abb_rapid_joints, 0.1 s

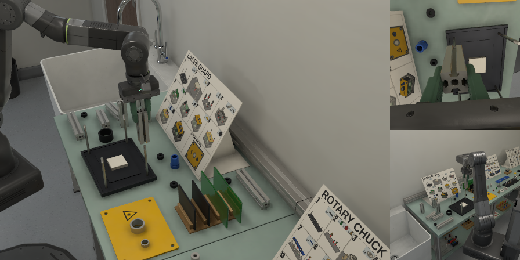R joints 46 32 66 0 82 64, 384 -434 1126, 0 0 -100, -94 34 0, 30. Torso joints 477. Base. Camera -377 -1413 1923, 59 58 -57, 70 -72 -1
MoveAbsJ [46.2,32.1,65.6,-0.1,82.4,64.0], vmax, fine, tool0;
g_MoveTo 29.9;
Set_torso [476.8];
Set_base [0.0,0.0,0.0];

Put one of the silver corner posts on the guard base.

MoveAbsJ [46.3,32.6,66.5,-0.1,80.9,63.9], vmax, fine, tool0;
g_MoveTo 0.0;
Set_base [0.0,0.1,0.0];
